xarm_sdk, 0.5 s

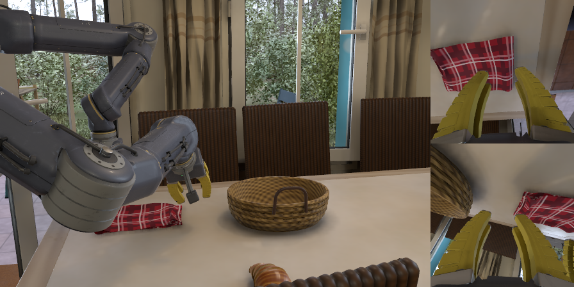R 565 103 856, 19 63 -76, -98 7 -19, 46. L 345 148 841, 0 0 -100, -100 -4 0, 51. Camera 503 -939 1225, 11 97 -22, 99 -12 -2
right.set_servo_cartesian([565.1, 103.0, 855.6, -165.9, 38.8, -85.3])
right.set_gripper_position(354)
left.set_servo_cartesian([345.4, 147.8, 841.4, 179.9, -0.2, -87.7])
left.set_gripper_position(393)

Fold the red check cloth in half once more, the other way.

right.set_servo_cartesian([535.4, 110.4, 825.8, -178.8, 53.3, -89.2])
right.set_gripper_position(386)
left.set_servo_cartesian([345.4, 147.7, 841.4, 179.9, -0.2, -87.7])
left.set_gripper_position(385)
